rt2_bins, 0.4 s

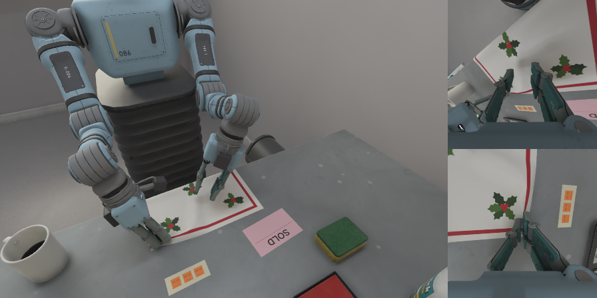R 546 -103 20, 19 25 -95, 98 0 20, 2. L 484 44 51, -3 -42 -91, 48 79 -38, 33. Camera 867 -75 504, -71 32 -63, 43 90 -3

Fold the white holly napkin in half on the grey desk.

0 128 128 128 128 128 128 245 138 142 128 141 110 80 191
